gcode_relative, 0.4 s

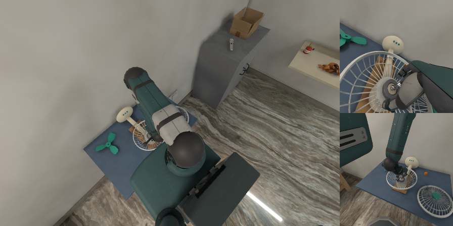R 383 -29 111, 2 8 -100, 97 -25 0, 45, tips 15 6 124, 15 89 126, 6 44 74. Base. Camera -10 129 1097, 38 -34 -86, -66 -75 0

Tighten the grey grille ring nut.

G91 G1 X0.6 Y-0.7 Z-5.1 A2.7 B-0.8 C-4.4 S29.6
M100 (thumb) 0.0 12.4 0.0
M100 (index) 0.0 -8.6 0.4
M100 (middle) -0.4 -0.6 -2.7
